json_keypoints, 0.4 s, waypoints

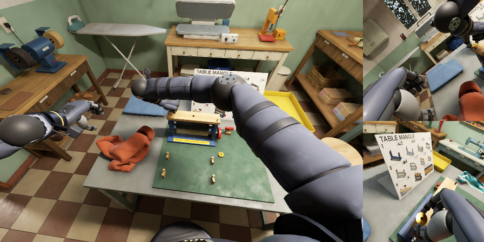R 648 -55 209, 31 -1 -95, -4 -100 0, 12, tips 15 29 125, 15 67 125, 7 44 66, -10 42 59, -21 41 53. L 535 235 302, 33 -11 -94, -89 31 -35, 44, tips 15 -17 125, 21 -77 126, 4 -76 125, -12 -77 122, -27 -79 109. Base. Camera 127 -14 709, 64 -12 -76, -18 -98 0
{"right": {"points": [610.6, -54.0, 322.7, 648.4, -39.5, 208.6, 647.1, -71.1, 208.6], "thumb": [14.9, 28.6, 124.6], "index": [14.8, 66.7, 125.1], "middle": [6.6, 43.9, 65.9], "ring": [-10.2, 41.8, 58.9], "little": [-21.4, 40.9, 53.1]}, "left": {"points": [496.1, 248.6, 414.9, 506.9, 245.0, 291.2, 563.7, 225.1, 313.3], "thumb": [14.7, -17.4, 124.5], "index": [20.9, -76.6, 125.8], "middle": [4.0, -76.4, 125.3], "ring": [-12.4, -77.1, 121.7], "little": [-27.3, -78.8, 109.3]}, "base": [0.0, 0.0, 0.000]}

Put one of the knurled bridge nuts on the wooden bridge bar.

{"right": {"points": [611.0, -53.8, 317.8, 648.6, -45.1, 203.8, 647.9, -65.1, 203.7], "thumb": [15.6, 34.0, 123.5], "index": [15.4, 61.7, 124.0], "middle": [6.6, 44.1, 66.2], "ring": [-10.3, 41.8, 59.1], "little": [-21.0, 40.9, 53.1]}, "left": {"points": [496.0, 248.6, 414.9, 506.8, 245.0, 291.2, 563.7, 225.1, 313.4], "thumb": [14.6, -17.6, 124.9], "index": [20.9, -76.5, 125.8], "ring": [-12.4, -77.7, 121.7], "little": [-27.4, -78.5, 109.4]}, "base": [0.1, 0.0, 0.000]}
